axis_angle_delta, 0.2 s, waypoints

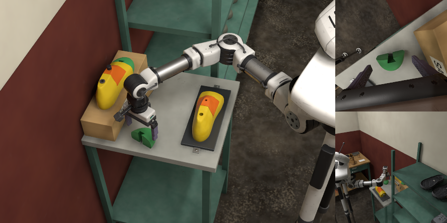R 745 215 70, 1 0 -100, 100 -3 1, 110. Base. Camera -35 1023 1402, 42 -52 -74, -81 -58 -5

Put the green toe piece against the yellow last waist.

position: 0.0 0.0 -1.9; rotation: 0.70 0.70 -0.13 0.3
base: 0.0 0.0 0.0
